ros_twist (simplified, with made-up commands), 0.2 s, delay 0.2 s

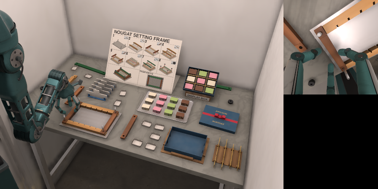R 346 132 41, 1 -10 -99, -62 -78 8, 52, tips 0 -38 153, 28 16 152, -28 16 152. Base. Camera -198 -873 1012, 57 53 -63, 68 -74 0

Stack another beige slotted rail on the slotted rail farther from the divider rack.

twist: {linear: {x: 0.073, y: 0.096, z: 0.084}, angular: {x: 0.02, y: 0.05, z: 0.44}}
gripper: {position: 0.048}
thumb: {thumb_x: 0.000, thumb_y: 0.007, thumb_z: -0.002}
index: {index_x: 0.000, index_y: 0.000, index_z: 0.000}
middle: {middle_x: 0.000, middle_y: 0.000, middle_z: 0.000}
cmd_vel: {linear: {x: 0.000, y: 0.000}, angular: {z: 0.00}}
